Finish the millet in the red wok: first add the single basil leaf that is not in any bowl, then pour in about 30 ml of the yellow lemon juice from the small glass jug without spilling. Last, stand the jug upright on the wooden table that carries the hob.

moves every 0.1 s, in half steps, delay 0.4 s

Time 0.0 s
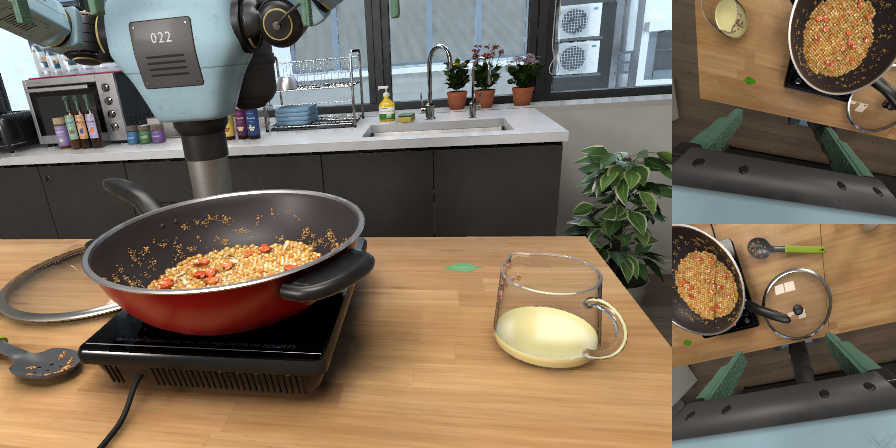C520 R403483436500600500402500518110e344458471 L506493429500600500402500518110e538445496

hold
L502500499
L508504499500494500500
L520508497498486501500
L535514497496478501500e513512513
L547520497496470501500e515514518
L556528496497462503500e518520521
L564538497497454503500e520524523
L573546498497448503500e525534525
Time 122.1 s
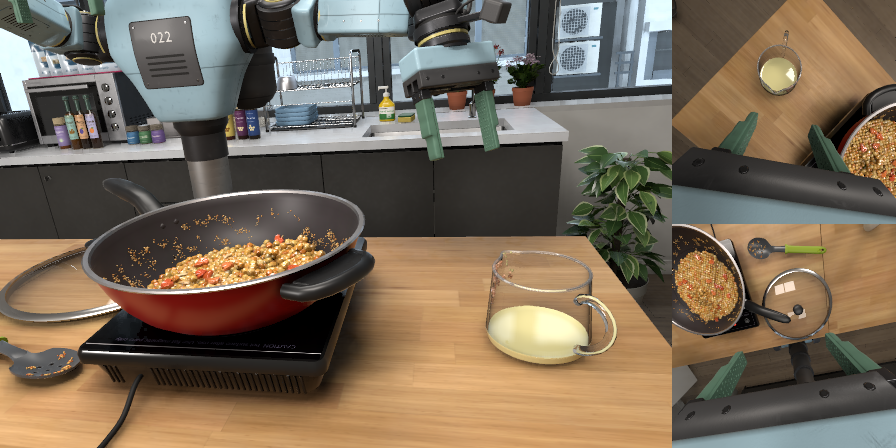C520 R403483436500600500402500518110e344458471 L538535400512594468407500464071e546490491

done
